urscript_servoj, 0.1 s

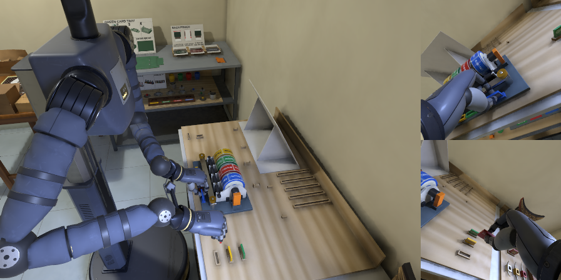R joints -34 51 2 126 14 -35 37, 402 -326 168, 27 5 -96, 96 8 27, 0, tips 16 39 124, 16 55 125, 7 45 63, -10 43 56, -22 42 51. L joints 1 -1 -66 90 -48 -80 79, 358 -73 59, 21 4 -98, -96 -17 -22, 0, tips 15 -38 123, 16 -55 124, 7 -45 63, -10 -42 56, -22 -42 51. Torso joints 847. Base. Camera 358 -786 891, 4 78 -62, 100 -5 -1
servoj([-0.5866, 0.8816, 0.0284, 2.1905, 0.2371, -0.6072, 0.6504]) # right
rq_move(255) # right
set_thumb([0.016, 0.039, 0.124]) # right
set_index([0.016, 0.055, 0.125]) # right
set_middle([0.007, 0.045, 0.063]) # right
set_ring([-0.010, 0.043, 0.056]) # right
set_little([-0.022, 0.042, 0.051]) # right
servoj([0.0204, -0.0194, -1.1461, 1.5733, -0.8327, -1.3965, 1.3834]) # left
rq_move(255) # left
set_thumb([0.015, -0.038, 0.123]) # left
set_index([0.016, -0.055, 0.124]) # left
set_middle([0.007, -0.045, 0.063]) # left
set_ring([-0.010, -0.042, 0.056]) # left
set_little([-0.022, -0.042, 0.051]) # left
set_torso([0.847])
set_base([0.000, 0.000, 0.0000])

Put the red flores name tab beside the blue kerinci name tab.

set_thumb([0.017, 0.049, 0.120]) # right
set_index([0.017, 0.046, 0.122]) # right
set_ring([-0.011, 0.042, 0.056]) # right
set_little([-0.021, 0.041, 0.051]) # right
servoj([0.0185, -0.0181, -1.1472, 1.5748, -0.8347, -1.3970, 1.3843]) # left
set_thumb([0.015, -0.036, 0.123]) # left
set_index([0.016, -0.057, 0.124]) # left
set_middle([0.006, -0.045, 0.064]) # left
set_little([-0.021, -0.041, 0.052]) # left
set_base([0.000, 0.000, -0.0001])
